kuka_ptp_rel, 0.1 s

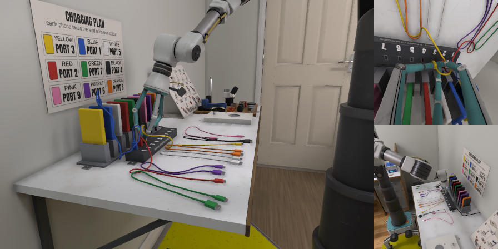R joints 73 39 -119 97 53 -34 8, 583 -111 59, 25 27 -93, 27 90 33, 6, tips 0 -11 195, 8 0 200, 7 6 198. Torso joints 520. Base. Camera 214 562 286, 30 -92 -25, -95 -30 -2

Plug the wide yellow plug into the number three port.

PTP_REL {A1 0.13, A2 0.15, A3 0.06, A4 0.32, A5 -0.03, A6 -0.20, A7 0.07}
GRIP(72.6)
